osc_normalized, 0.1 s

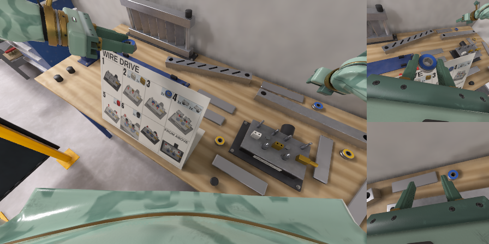R 558 -509 148, 59 -35 -73, -52 -85 0, 56. L 488 163 343, 43 -75 -50, -87 -50 0, 39. Base. Camera 127 2 572, 50 2 -87, 3 -100 0

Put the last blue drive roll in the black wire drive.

[-0.007, -0.064, -0.047, 0.028, 0.029, -0.109, -0.18, 0.000, 0.000, 0.000, 0.000, 0.000, 0.000, 0.48, 0.000, 0.000, 0.000]
